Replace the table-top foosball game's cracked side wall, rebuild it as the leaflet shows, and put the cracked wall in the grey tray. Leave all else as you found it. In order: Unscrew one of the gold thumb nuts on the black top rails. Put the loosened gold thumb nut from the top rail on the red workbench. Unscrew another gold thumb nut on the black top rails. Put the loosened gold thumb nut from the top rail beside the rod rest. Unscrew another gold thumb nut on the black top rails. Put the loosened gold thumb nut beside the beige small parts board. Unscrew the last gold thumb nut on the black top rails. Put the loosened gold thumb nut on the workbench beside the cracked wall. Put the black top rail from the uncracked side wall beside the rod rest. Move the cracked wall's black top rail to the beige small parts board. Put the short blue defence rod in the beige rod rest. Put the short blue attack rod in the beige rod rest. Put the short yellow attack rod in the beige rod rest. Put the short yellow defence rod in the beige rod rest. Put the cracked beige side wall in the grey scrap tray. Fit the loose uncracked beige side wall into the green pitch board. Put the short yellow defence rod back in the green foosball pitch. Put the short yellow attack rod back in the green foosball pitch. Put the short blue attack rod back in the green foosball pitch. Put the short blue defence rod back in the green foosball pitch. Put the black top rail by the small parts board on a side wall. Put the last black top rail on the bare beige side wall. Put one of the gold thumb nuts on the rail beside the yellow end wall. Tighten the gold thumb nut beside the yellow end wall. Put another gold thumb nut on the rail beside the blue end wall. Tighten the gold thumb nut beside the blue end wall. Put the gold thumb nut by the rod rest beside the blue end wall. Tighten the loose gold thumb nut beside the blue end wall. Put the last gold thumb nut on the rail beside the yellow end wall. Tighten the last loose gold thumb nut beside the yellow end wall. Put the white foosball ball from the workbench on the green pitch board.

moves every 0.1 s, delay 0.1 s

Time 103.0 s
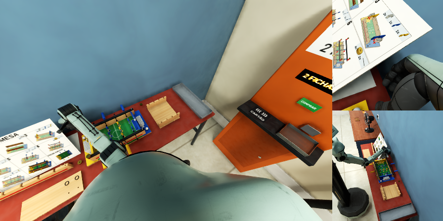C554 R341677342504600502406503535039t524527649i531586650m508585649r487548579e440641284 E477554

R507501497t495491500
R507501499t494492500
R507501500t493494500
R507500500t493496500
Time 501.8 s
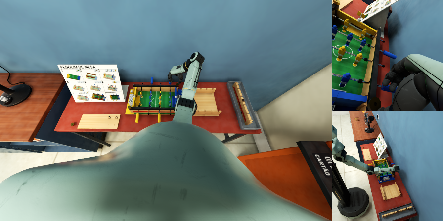C562 R518675411504600502409503541048t517519649i531586650m508585650r487548579e525631319 E510562

R501501494t506505500
R501501494t506506500
R500500493t506508500
R498500493t506509499
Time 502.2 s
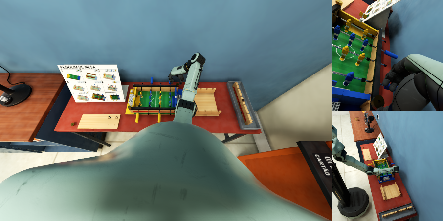C562 R519675409504600502409503541047t519520649i531586650m508585650r487548579e525632317 E510562

R497500494t505509499
R497500496t505510499
Rt504511499
Rt503512498
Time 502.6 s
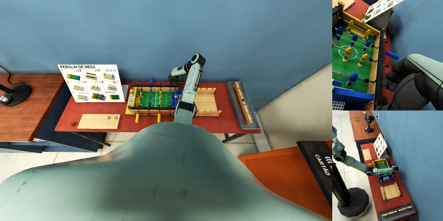C562 R519675407504600502409503541045t521521649i531586650m508585650r487548579e525634316 E510562

Rt502513498
Rt501514498
Rt501514498
R495500498t500515498
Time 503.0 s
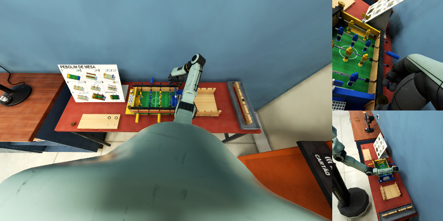C562 R519676407504600502409503541044t522522649i531586650m508585650r487548579e525634316 E510562

R494500497t500516498
R492500497
R491500497t501517497
R490501498
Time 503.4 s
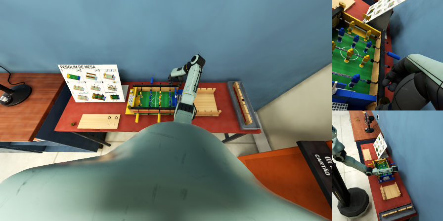C562 R517676406504600502409503542043t522524649i531586650m508585650r487548579e524636315 E510562

R490501500t499517496
R492500501t497515497
R494499502t495510498
R495499501t494503499
